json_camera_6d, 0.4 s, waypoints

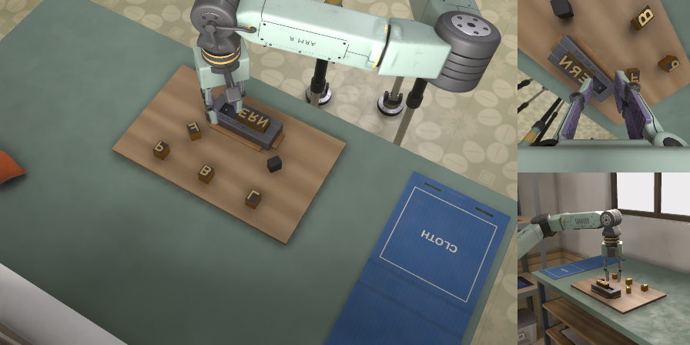R -62 -122 1026, -1 48 87, -96 23 -14, 36. Camera 926, 1 -48 -88
{"arm": {"position": [-0.062, -0.122, 1.026], "rotation": [0.274, 0.843, -0.463, -0.962, 0.233, -0.144], "gripper": 0.036}}

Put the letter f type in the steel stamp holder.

{"arm": {"position": [-0.095, -0.114, 1.023], "rotation": [-0.222, 0.854, -0.471, -0.975, -0.199, 0.099], "gripper": 0.036}}
